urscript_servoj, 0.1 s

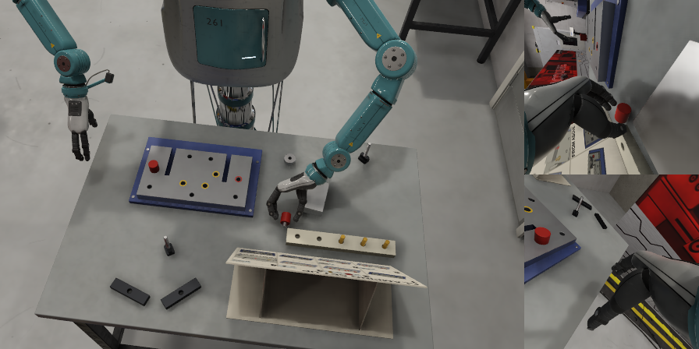R joints -7 92 -30 126 22 -37 73, 349 -389 118, 0 0 -100, 100 0 0, 96, tips 15 -12 123, 21 106 124, 4 106 125. L joints 74 40 -122 80 30 11 -11, 515 174 32, 64 -9 -77, 14 99 0, 41, tips 15 -19 125, 21 -74 126, 4 -75 125. Torso joints 442. Base. Camera 1126 83 1180, -54 1 -84, -3 100 4
servoj([-0.1270, 1.5990, -0.5243, 2.2031, 0.3857, -0.6485, 1.2822]) # right
rq_move(0) # right
set_thumb([0.015, -0.012, 0.123]) # right
set_index([0.021, 0.106, 0.124]) # right
set_middle([0.004, 0.106, 0.125]) # right
servoj([1.2985, 0.7031, -2.1301, 1.3896, 0.5323, 0.1858, -0.1862]) # left
rq_move(147) # left
set_thumb([0.015, -0.019, 0.125]) # left
set_index([0.021, -0.074, 0.126]) # left
set_middle([0.004, -0.075, 0.125]) # left
set_torso([0.442])
set_base([0.000, 0.000, 0.0000])

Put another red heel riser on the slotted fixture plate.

servoj([1.2777, 0.7013, -2.1157, 1.3764, 0.5278, 0.1868, -0.1992]) # left
rq_move(148) # left
